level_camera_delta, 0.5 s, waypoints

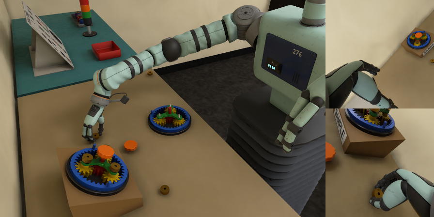R -233 607 658, 0 100 0, -56 0 -83, 20, tips 13 24 104, 18 56 105, 4 57 105. L 213 247 278, 0 100 0, 90 0 44, 81, tips 13 10 103, 18 -89 104, 3 -90 105. Base. Camera 620, 0 60 80, 100 0 0

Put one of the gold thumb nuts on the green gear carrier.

R567444525499481500484t500510498i499495499m500496500 L500500500500500500500
